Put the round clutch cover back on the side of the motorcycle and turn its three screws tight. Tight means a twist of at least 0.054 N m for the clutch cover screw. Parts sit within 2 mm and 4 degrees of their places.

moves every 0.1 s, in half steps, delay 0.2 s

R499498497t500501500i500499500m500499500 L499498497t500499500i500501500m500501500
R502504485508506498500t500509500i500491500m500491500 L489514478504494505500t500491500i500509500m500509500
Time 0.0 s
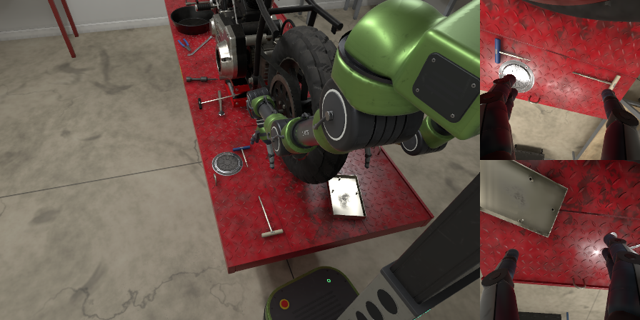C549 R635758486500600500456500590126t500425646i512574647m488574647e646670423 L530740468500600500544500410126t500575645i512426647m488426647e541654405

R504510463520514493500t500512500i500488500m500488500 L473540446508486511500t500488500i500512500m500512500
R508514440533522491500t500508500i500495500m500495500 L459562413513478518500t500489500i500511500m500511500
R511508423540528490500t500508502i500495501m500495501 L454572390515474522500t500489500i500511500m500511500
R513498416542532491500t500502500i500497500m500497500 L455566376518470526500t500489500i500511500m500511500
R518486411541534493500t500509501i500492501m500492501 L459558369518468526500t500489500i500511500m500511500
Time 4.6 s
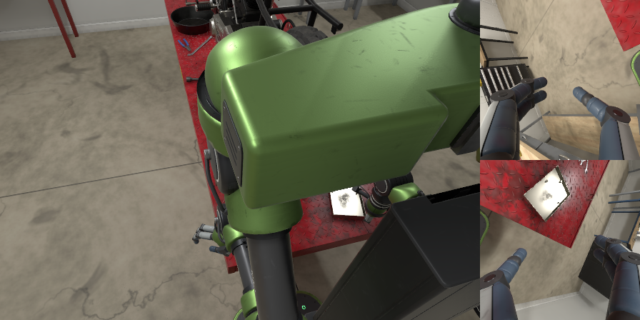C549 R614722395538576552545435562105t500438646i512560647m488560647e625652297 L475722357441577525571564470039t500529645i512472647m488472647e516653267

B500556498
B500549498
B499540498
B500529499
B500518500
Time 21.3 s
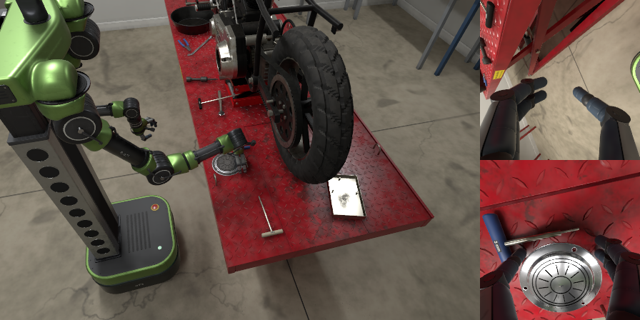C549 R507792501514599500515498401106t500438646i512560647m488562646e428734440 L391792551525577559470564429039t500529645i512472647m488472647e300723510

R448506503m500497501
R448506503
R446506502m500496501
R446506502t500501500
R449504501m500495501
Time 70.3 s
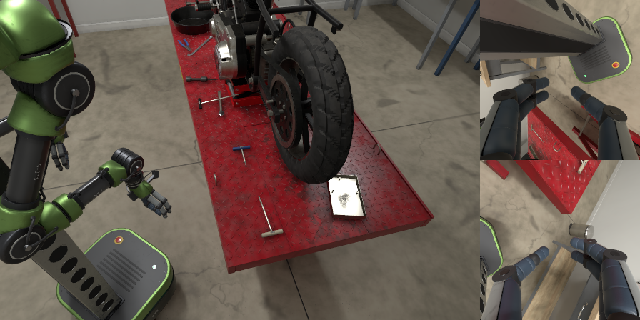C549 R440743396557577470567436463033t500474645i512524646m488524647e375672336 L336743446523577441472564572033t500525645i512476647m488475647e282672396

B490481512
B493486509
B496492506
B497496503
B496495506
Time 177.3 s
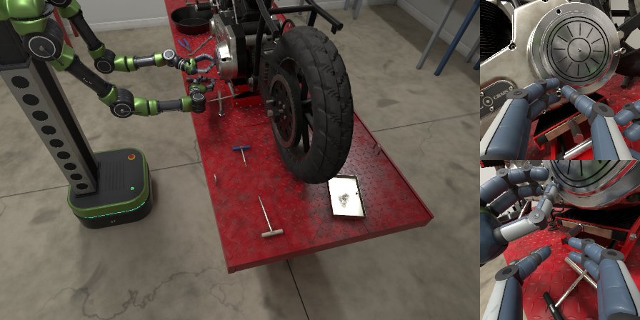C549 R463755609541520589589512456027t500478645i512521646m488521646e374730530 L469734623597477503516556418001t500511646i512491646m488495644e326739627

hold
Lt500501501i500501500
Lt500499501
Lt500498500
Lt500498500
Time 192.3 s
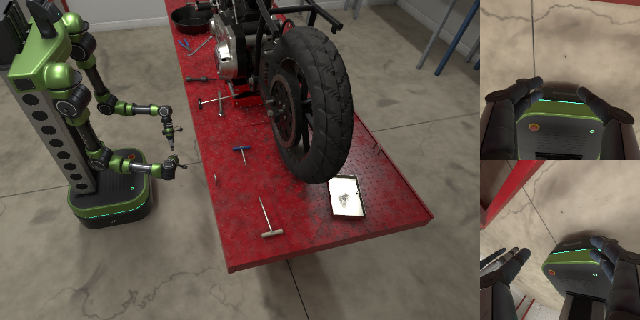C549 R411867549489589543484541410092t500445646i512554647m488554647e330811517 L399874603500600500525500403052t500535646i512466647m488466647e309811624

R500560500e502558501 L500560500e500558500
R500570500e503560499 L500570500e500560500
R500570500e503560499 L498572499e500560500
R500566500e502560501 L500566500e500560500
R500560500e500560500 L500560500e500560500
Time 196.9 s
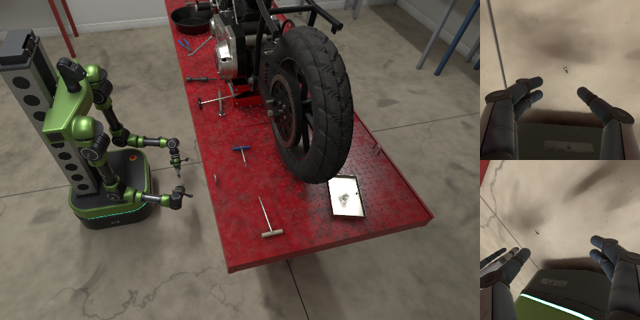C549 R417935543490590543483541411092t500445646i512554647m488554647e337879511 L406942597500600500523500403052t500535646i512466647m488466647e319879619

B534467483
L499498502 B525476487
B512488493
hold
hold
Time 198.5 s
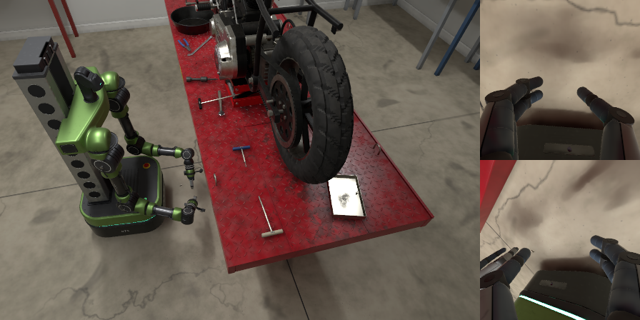C549 R435937524492589544478541412092t500445646i512554647m488554647e352881499 L428944579500600500517500401052t500535646i512466647m488466647e340881607

hold
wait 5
L493512512500490509500t500497500i500503500m500503500
L489526524497480517500t500489500i500511500m500511500
L486538533497470526500t500488500i500512500m500512500
L485540535495466529500t500496499i500503499m500503499
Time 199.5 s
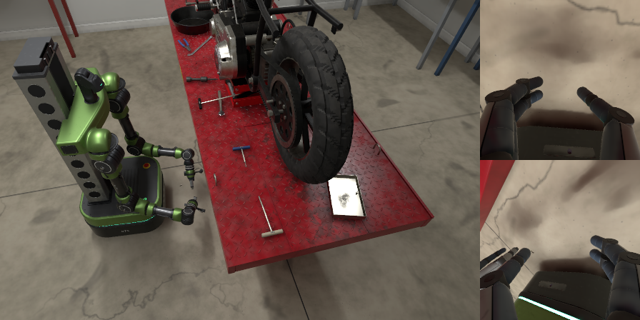C549 R435938524492589544478541412092t500445646i512554647m488554647e352882499 L428945579499600500518500402051t500535646i512466647m488466647e340882607

L484540537496464532500t500487496i500510497m500511497
R499500506499498502500 L485538535496464532500t500496499i500503499m500503499
R494516536498488508500 L483538534496464532500t500487496i500510498m500510498
R489532569493476517500 L483536534495464529500t500503502i500499502m500499502
R481546599490468522500 L481532533495464529500t500496500i500503500m500503500
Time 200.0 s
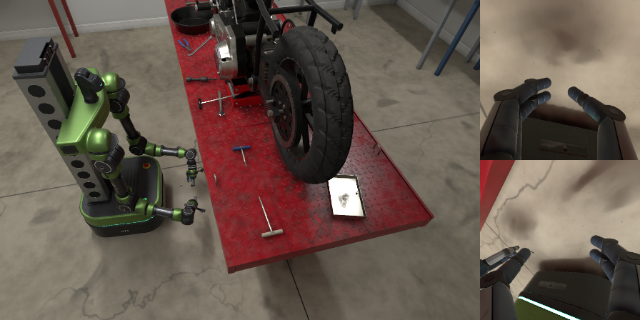C549 R435938524492589544478541412092t500445646i512554647m488554647e352882499 L424952586481598495538503407022t500519643i512480645m488480645e344881608

R474550612488462525500 L479530534495464529500t500506503i500497502m500496502
R463550615485460526500 L476526530494464531500
R454548614484460525500 L476524530494466531500m500497501
R445546611482460524500 L475522528494464531500
R437544609481460522500 L476522526494464531500t500501500i500499500
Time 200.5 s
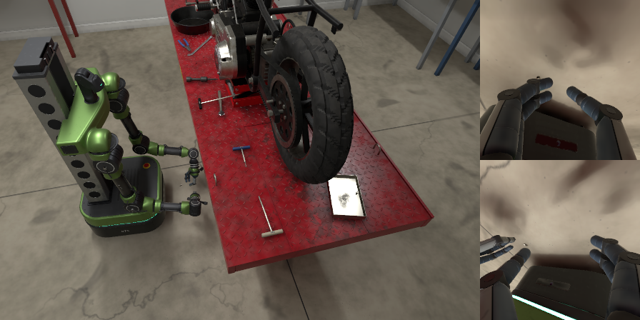C549 R430947543470589533493532406092t500445646i512554647m488554647e364881501 L420959592462591484559510420024t500521645i512480647m488479647e349881609

R430538605479460521500 L477520524494464531500
R424532602478460520500 L477518524494464531500
R418526598479460518500 L476518523494464531500
R411524594477460517500 L477516521494464531500
R402522589476460514500 L479512521492466530500
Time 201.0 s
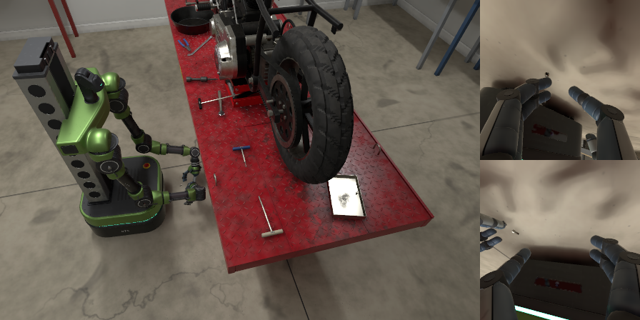C549 R419954561452587512512520403092t500445646i512554647m488554647e372879507 L416963596451582471572519433026t500522646i512479647m488479647e352880611

R402520580477462512500 L480510519492466530500
R426514559482472508500 L480508519492466530500
R456508533 L481508517493466528500
R481502514 L487504511495476520500
hold
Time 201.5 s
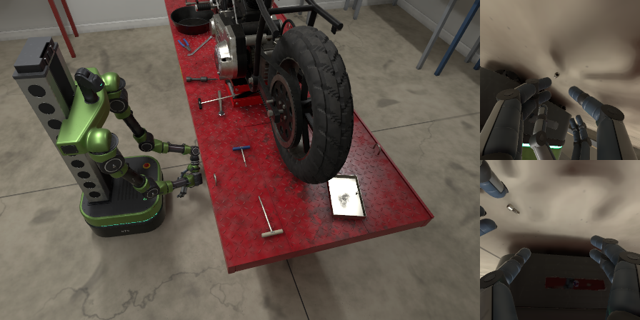C549 R400959577445582484537507407092t500445646i512554647m488554647e378875522 L411965600444568453581533452026t500522646i512479647m488479647e356879615

L496500503500494504500
hold
hold
hold
hold
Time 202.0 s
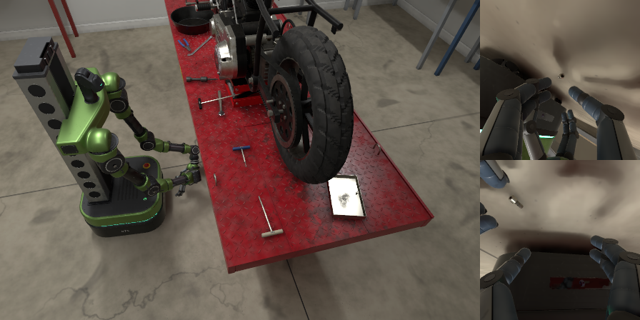C549 R399959578444581482538506408092t500445646i512554647m488554647e378875522 L409966601444563447582538458026t500522646i512479647m488479647e356879616

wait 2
Lt500487500i500502500m500514498
hold
Lm500514498
hold
Lm500504499
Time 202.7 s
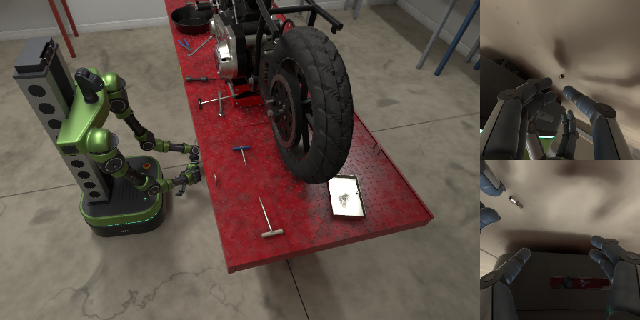C549 R399959578444581482538506408092t500445646i512554647m488554647e378875522 L409966601444563447582538458007t500511646i512480647m488492645e356879615

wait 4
L497502494502500501500
L494506490503500504500
L490510485
L490510485504500505500
L488510484
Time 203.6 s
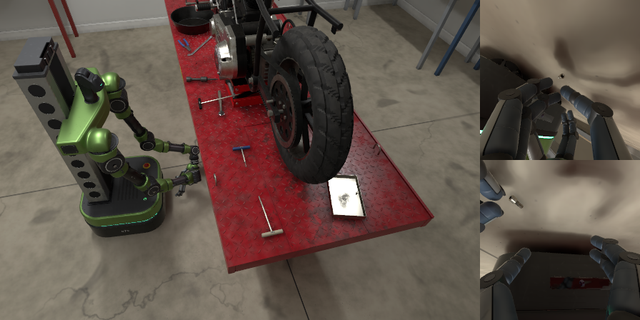C549 R399959578444581482538506408092t500445646i512554647m488554647e378875522 L409966601443563447582539458004t500509646i512481647m488495644e356879615

L488510484505500503500
L488512484505500503500
L490510485505498503500
L494508490
L497504494
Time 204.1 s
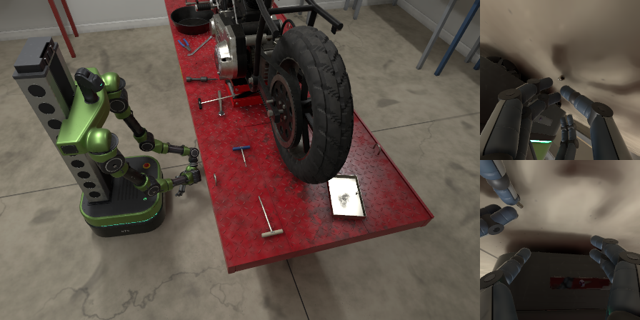C549 R399959578444581482538506408092t500445646i512554647m488554647e378875522 L407968598442563449581542459004t500509646i512481647m488495644e355879614

hold
hold
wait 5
L500500500500502500500
L500502500500504500500
L500504500
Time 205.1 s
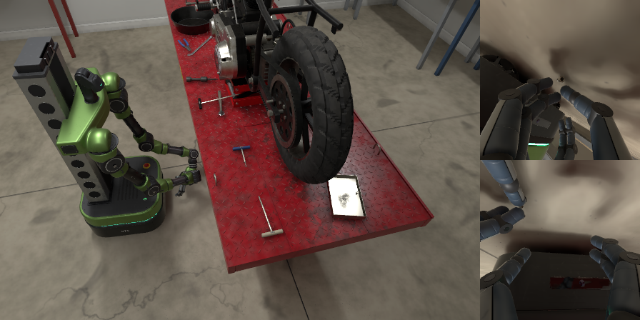C549 R399959578444581482538506408092t500445646i512554647m488554647e378875522 L406970596441563449581544461004t500509646i512481647m488495644e355879614

L500504500500504500500
L500504500498504499500
L500504500498504499500
L500504500498504499500
L502504501500504500500
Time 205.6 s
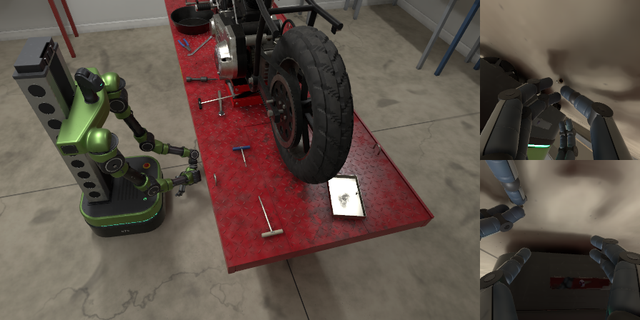C549 R399959578444581482538506408092t500445646i512554647m488554647e378875522 L406970596440563450580543458004t500509646i512481647m488495644e357879614

L500506500500504500500
L502506501500504500500
hold
Lt500501500
Lt500503501
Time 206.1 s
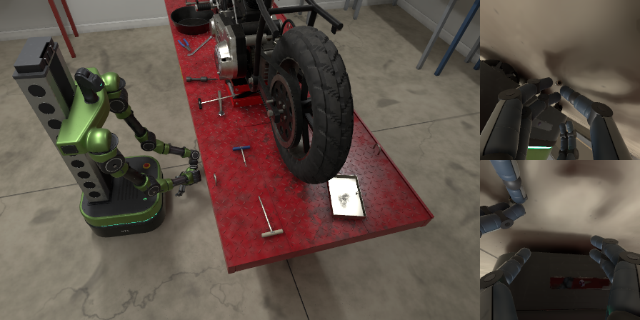C549 R399959578444581482538506408092t500445646i512554647m488554647e378875522 L406971596439562451579543456003t500508645i512481647m488495644e359878614

Lt500504501
Lt500505502
hold
hold
Lt500505502
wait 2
L499502502497500496500
L496502503496500495500
L496502503493500492500
L497502505493500492500
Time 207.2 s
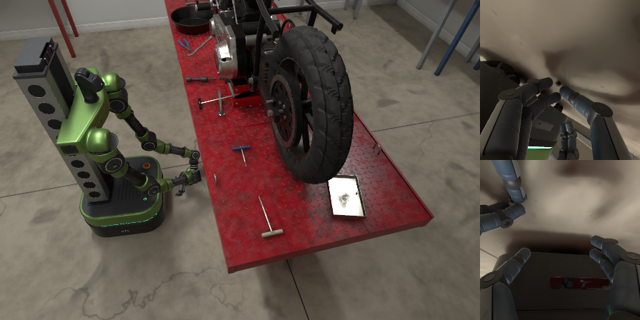C549 R399959578444581482538506408092t500445646i512554647m488554647e378875522 L406971596439562451579543455003t500508645i512481647m488495644e359878614

L497504505491500491500
L498504503493500492500
L498504503495500493500
hold
hold
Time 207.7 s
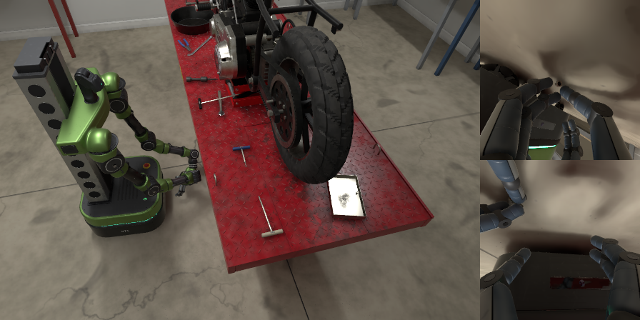C549 R399959578444581482538506408092t500445646i512554647m488554647e378875522 L406971597442562448581536453003t500508645i512481647m488495644e358878615

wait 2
Lt500502501i500502500
hold
Li500502500
Li500503500
Lt500502501
Li500503500
Lt500501500i500503499
Li500503499
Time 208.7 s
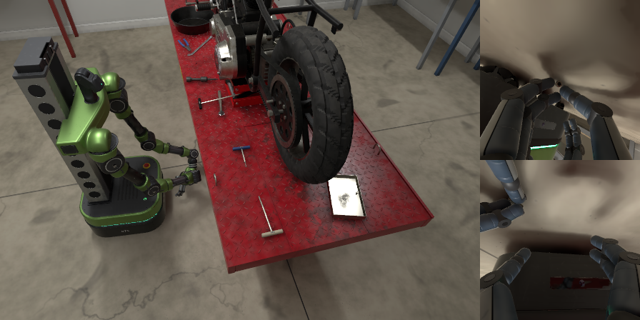C549 R399959578444581482538506408092t500445646i512554647m488554647e378875522 L406971597443563447581534453001t500508645i512485647m488495644e358878615

Li500504499
hold
hold
Lt500499500i500502500
hold
hold
Li500501500
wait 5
L499502502
hold
L499500502
hold
L497500501
hold
hold
hold
hold
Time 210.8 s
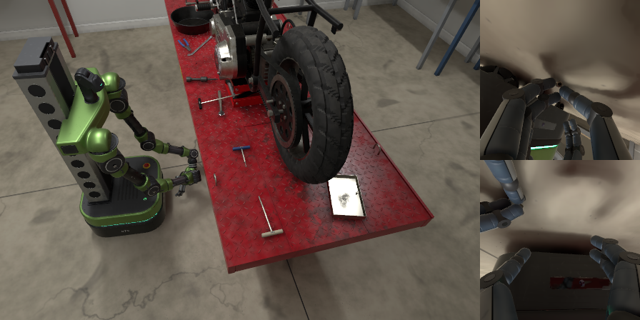C549 R399959578444581482538506408092t500445646i512554647m488554647e378875522 L406971597443563447581534453000t500508645i512485647m488495644e357879615

hold
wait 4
L500500500
hold
hold
hold
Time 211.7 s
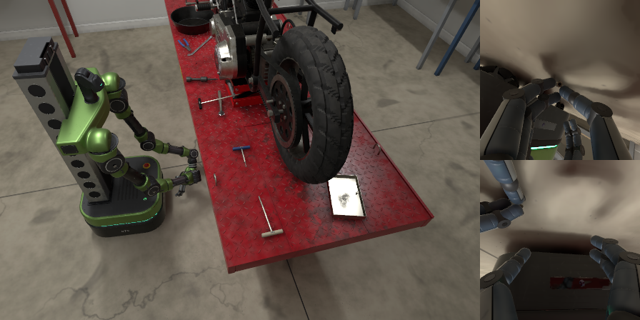C549 R399959578444581482538506408092t500445646i512554647m488554647e378875522 L406971597443563447581534453000t500508645i512485647m488495644e357879615

hold
hold
Li500505498
hold
hold
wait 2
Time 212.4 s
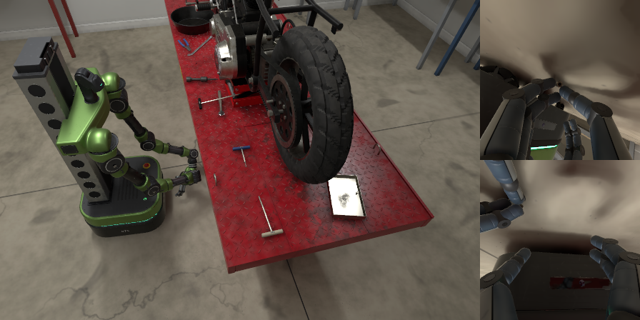C549 R399959578444581482538506408092t500445646i512554647m488554647e378875522 L406971597443563447581534453000t500508645i512486647m488495644e357879615

hold
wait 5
L503498499
hold
L501498498
Li500504499
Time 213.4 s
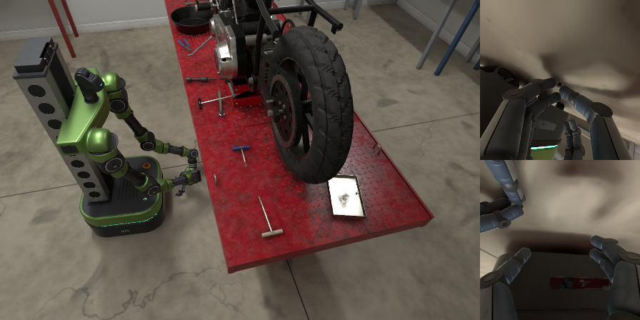C549 R399959578444581482538506408092t500445646i512554647m488554647e378875522 L406971597443563447581534453000t500508645i512486646m488495644e357879615

L498498499
Li500504499
hold
L500498500
Li500504499
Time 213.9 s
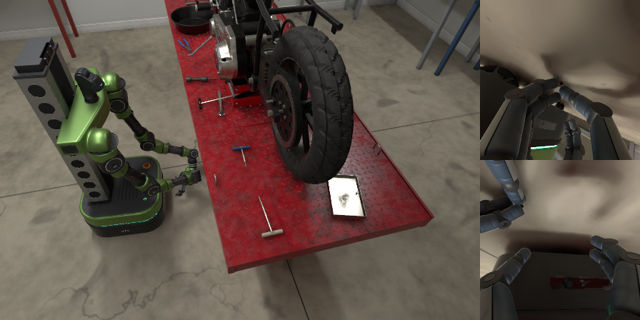C549 R399959578444581482538506408092t500445646i512554647m488554647e378875522 L406971597443563447581534453000t500508645i512490646m488495644e357879615

Li500504498
hold
Lt500499500
hold
hold
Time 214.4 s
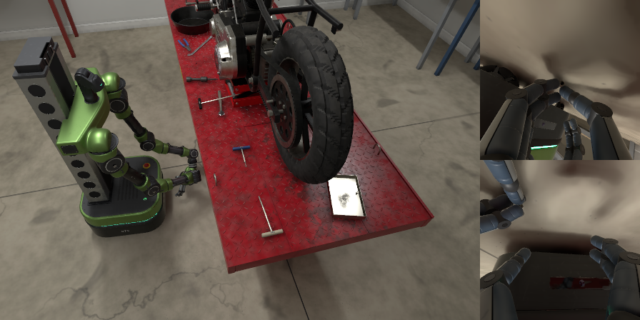C549 R399959578444581482538506408092t500445646i512554647m488554647e378875522 L406971597443563447581534453000t500508645i512491645m488495644e357879615

hold
L500498500
L500496500
hold
L500494500
hold
